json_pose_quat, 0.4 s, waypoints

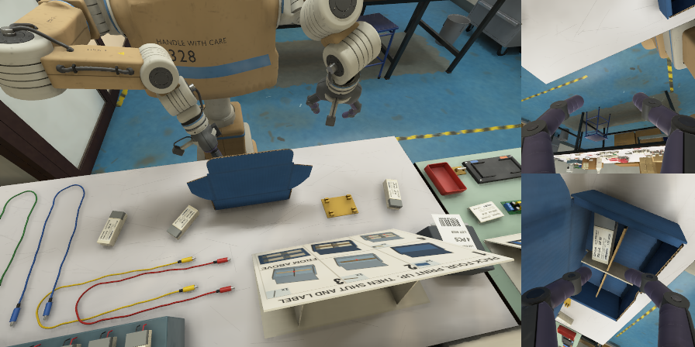R 341 13 109, 22 34 -91, -92 -25 -31, 38, tips 0 -27 146, 0 27 147. L 302 305 244, -38 23 -90, -42 -90 -5, 57, tips 0 37 146, 0 -37 147. Base. Camera 738 47 659, -55 9 -83, 15 99 1
{"right": {"position": [0.341, 0.013, 0.109], "rotation": [0.206, -0.789, 0.578, 0.010], "gripper": 0.038, "thumb": [0.000, -0.027, 0.146], "index": [0.000, 0.027, 0.147]}, "left": {"position": [0.302, 0.305, 0.244], "rotation": [0.074, -0.951, 0.206, 0.217], "gripper": 0.057, "thumb": [0.000, 0.037, 0.146], "index": [0.000, -0.037, 0.147]}, "base": [0.000, 0.000, 0.000]}

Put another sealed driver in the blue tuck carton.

{"right": {"position": [0.319, -0.024, 0.121], "rotation": [0.119, -0.885, 0.451, 0.000], "thumb": [0.000, -0.028, 0.146], "index": [0.000, 0.027, 0.146]}, "left": {"position": [0.313, 0.315, 0.238], "rotation": [0.046, -0.974, -0.041, 0.216], "gripper": 0.058}}
